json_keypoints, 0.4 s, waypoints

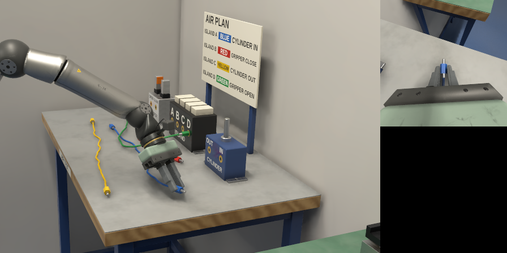R 702 -387 37, 27 -61 -74, -90 -44 4, 17. Camera 215 -1572 626, 38 87 -31, 92 -39 3
{"arm": {"points": [670.0, -313.6, 126.2, 718.2, -379.2, 36.2, 685.3, -395.4, 37.9]}}

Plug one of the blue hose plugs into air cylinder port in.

{"arm": {"points": [669.8, -303.7, 157.5, 723.8, -363.5, 68.1, 709.0, -377.3, 70.6]}}
